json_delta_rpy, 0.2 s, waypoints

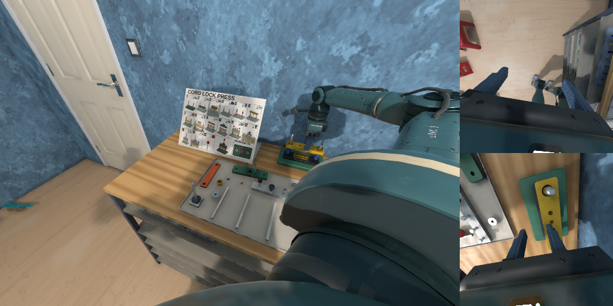R 305 -687 949, 0 0 -100, 44 -90 0, 40. L 365 301 1076, 17 3 -98, 17 -99 0, 110. Base. Head -42 38. Camera 93 -58 1358, 58 -53 -62, -67 -74 0

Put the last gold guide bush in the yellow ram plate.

{"right": {"position": {"x": 8.1, "y": 47.4, "z": 0.5}, "rotation": {"roll": 0.3, "pitch": 0.0, "yaw": 0.0}}, "left": {"position": {"x": 0.1, "y": 0.0, "z": 0.0}}, "base": {"forward": 0.0, "left": -0.1, "turn_left": 0.0}, "head": {"pan": 0.1, "tilt": 0.0}}
